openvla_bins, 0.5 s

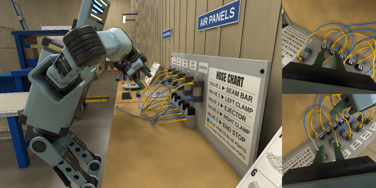R 41 -110 912, 60 52 61, -10 -70 70, 28. L 10 -43 1046, 66 75 -2, -8 9 99, 28. Base. Camera 466, -3 -97 -26

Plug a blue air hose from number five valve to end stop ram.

132 135 100 115 126 131 66 110 116 151 128 63 128 66 128 128 128
